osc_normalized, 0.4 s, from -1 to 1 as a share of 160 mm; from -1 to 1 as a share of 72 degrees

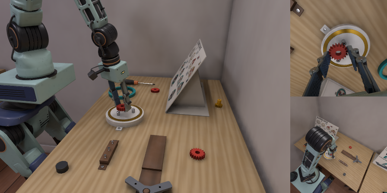R 365 27 87, 11 18 -98, -87 49 0, 48. Base. Camera 600 -701 466, -17 89 -42, 98 19 -1

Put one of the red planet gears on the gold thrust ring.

[-0.102, 0.020, -0.062, 0.000, 0.000, 0.000, 0.37, 0.000, 0.000, 0.000]
